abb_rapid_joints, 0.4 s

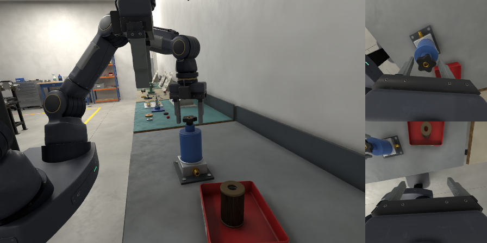R joints -2 9 20 87 -22 92 23, 404 -194 1184, 0 0 -100, 0 -100 0, 110. L joints -16 42 15 77 -28 74 -75, 513 37 1029, 0 0 -100, 91 -41 0, 64. Torso joints 531. Base. Camera 435 -580 1205, 9 96 -28, 99 -11 -6
T_ROB_R: MoveAbsJ [-1.8,9.2,20.4,86.9,-21.8,92.3,22.7], vmax, fine, tool0;
T_ROB_R: g_MoveTo 110.0;
T_ROB_L: MoveAbsJ [-16.3,42.2,14.5,76.9,-28.4,73.8,-75.0], vmax, fine, tool0;
T_ROB_L: g_MoveTo 63.9;
Set_torso [530.6];
Set_base [0.0,0.0,0.0];

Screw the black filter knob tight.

T_ROB_L: MoveAbsJ [-21.3,41.6,6.3,76.8,-23.1,72.4,-39.6], vmax, fine, tool0;
Set_base [0.1,0.1,0.0];
